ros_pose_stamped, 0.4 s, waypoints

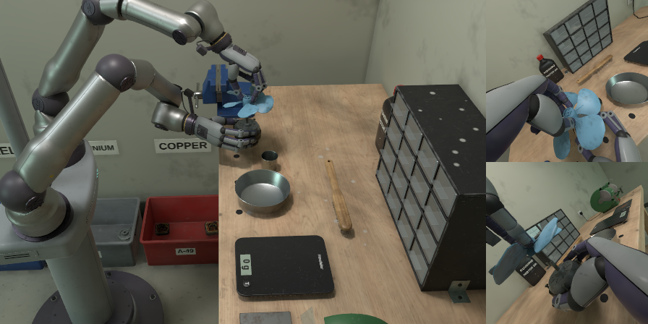R 617 -17 87, 96 17 -21, 19 -98 10, 71, tips 16 8 137, 26 94 138, 6 97 138, -16 92 134. L 617 -7 195, 1 -11 -99, -95 29 -5, 19, tips 16 -39 137, 25 -75 137, 6 -73 137, -11 -27 70. Camera 445 -1149 896, 11 77 -63, 99 -15 0
right_pose: {position: {x: 0.6172, y: -0.0167, z: 0.0873}, orientation: {x: -0.771, y: -0.108, z: -0.628, w: 0.022}}
right_gripper: {position: 0.0709}
right_thumb: {thumb_x: 0.0156, thumb_y: 0.0081, thumb_z: 0.1366}
right_index: {index_x: 0.0264, index_y: 0.0941, index_z: 0.1382}
right_middle: {middle_x: 0.0055, middle_y: 0.0970, middle_z: 0.1376}
right_ring: {ring_x: -0.0155, ring_y: 0.0924, ring_z: 0.1336}
left_pose: {position: {x: 0.6170, y: -0.0070, z: 0.1948}, orientation: {x: 0.592, y: -0.804, z: 0.049, w: 0.028}}
left_gripper: {position: 0.0186}
left_thumb: {thumb_x: 0.0161, thumb_y: -0.0386, thumb_z: 0.1366}
left_index: {index_x: 0.0246, index_y: -0.0745, index_z: 0.1375}
left_middle: {middle_x: 0.0055, middle_y: -0.0729, middle_z: 0.1371}
left_ring: {ring_x: -0.0110, ring_y: -0.0274, ring_z: 0.0700}

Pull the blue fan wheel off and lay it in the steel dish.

right_pose: {position: {x: 0.6162, y: -0.0550, z: 0.1116}, orientation: {x: -0.770, y: -0.108, z: -0.628, w: 0.021}}
right_gripper: {position: 0.0559}
right_thumb: {thumb_x: 0.0206, thumb_y: 0.0484, thumb_z: 0.1294}
right_index: {index_x: 0.0245, index_y: 0.0722, index_z: 0.1352}
right_middle: {middle_x: 0.0055, middle_y: 0.0828, middle_z: 0.1355}
right_ring: {ring_x: -0.0155, ring_y: 0.0866, ring_z: 0.1329}
left_pose: {position: {x: 0.6171, y: -0.0076, z: 0.2090}, orientation: {x: 0.592, y: -0.804, z: 0.049, w: 0.028}}
left_gripper: {position: 0.0044}
left_thumb: {thumb_x: 0.0212, thumb_y: -0.0741, thumb_z: 0.1188}
left_index: {index_x: 0.0227, index_y: -0.0551, index_z: 0.1312}
left_middle: {middle_x: 0.0055, middle_y: -0.0565, middle_z: 0.1296}
left_ring: {ring_x: -0.0109, ring_y: -0.0274, ring_z: 0.0698}
